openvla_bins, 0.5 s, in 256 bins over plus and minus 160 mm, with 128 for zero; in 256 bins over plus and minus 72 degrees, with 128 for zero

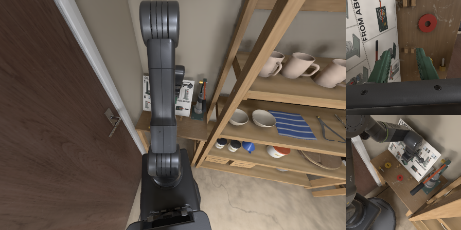R 20 -113 852, -6 62 78, -13 77 -62, 40. Camera 794, 0 -63 -78

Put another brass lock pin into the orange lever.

62 188 136 128 123 128 101
